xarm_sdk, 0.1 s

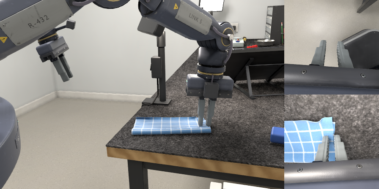R 627 -214 14, -8 4 -100, 86 -51 -9, 10. L 345 133 113, 30 -8 -95, -55 -83 -11, 21. Camera 202 -730 297, 41 86 -30, 89 -44 -5
right.set_servo_cartesian([627.4, -214.4, 14.3, -174.9, 0.1, 59.1])
right.set_gripper_position(79)
left.set_servo_cartesian([345.4, 132.7, 113.4, -173.6, -17.0, -35.2])
left.set_gripper_position(162)

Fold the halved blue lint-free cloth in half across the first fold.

right.set_servo_cartesian([623.8, -212.1, 13.5, -174.9, 0.1, 59.1])
right.set_gripper_position(53)
left.set_gripper_position(166)
